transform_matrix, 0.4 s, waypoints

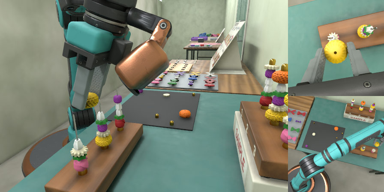R 435 -674 193, -37 6 -93, 16 99 0, 38. Camera 583 -982 301, -15 93 -32, 99 15 -4
matrix: -0.916 0.159 -0.369 0.435 0.148 0.987 0.058 -0.674 0.374 -0.002 -0.928 0.193; gripper: 0.038

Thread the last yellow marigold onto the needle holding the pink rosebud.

matrix: -0.916 0.157 -0.370 0.409 0.146 0.988 0.059 -0.680 0.375 0.000 -0.927 0.186; gripper: 0.035
